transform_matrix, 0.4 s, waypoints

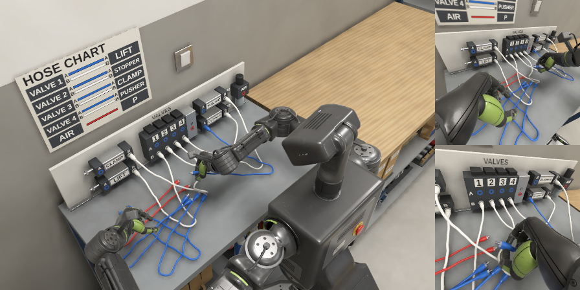R 479 81 100, 29 35 -89, 77 -64 0, 3, tips 18 33 106, 18 57 108, 7 45 63, -10 43 56, -22 42 51. L 362 344 184, -18 -65 -74, -97 26 0, 14, tips 15 -27 125, 15 -68 125, 6 -44 75, -10 -40 66, -21 -39 59. Base. Camera -284 616 1147, 55 -46 -70, -67 -74 -4
right matrix: 0.572 0.766 0.291 0.479 0.681 -0.642 0.352 0.081 0.457 -0.003 -0.890 0.100; gripper: 0.003; thumb: 0.018 0.033 0.106; index: 0.018 0.057 0.108; middle: 0.007 0.045 0.063; ring: -0.010 0.043 0.056; little: -0.022 0.042 0.051
left matrix: -0.191 -0.966 -0.175 0.362 -0.715 0.259 -0.649 0.344 0.673 0.001 -0.740 0.184; gripper: 0.014; thumb: 0.015 -0.027 0.125; index: 0.015 -0.068 0.125; middle: 0.006 -0.044 0.075; ring: -0.010 -0.040 0.066; little: -0.021 -0.039 0.059
base: 0.000 0.000 0.000

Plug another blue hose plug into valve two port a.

right matrix: 0.811 0.468 0.350 0.549 0.348 -0.868 0.355 0.073 0.470 -0.166 -0.867 0.149; gripper: 0.000; thumb: 0.019 0.045 0.099; index: 0.022 0.040 0.097; ring: -0.010 0.042 0.056; little: -0.021 0.042 0.051
left matrix: -0.191 -0.966 -0.175 0.362 -0.715 0.259 -0.650 0.344 0.673 0.001 -0.740 0.184; index: 0.015 -0.067 0.126; ring: -0.010 -0.041 0.066; little: -0.021 -0.039 0.060
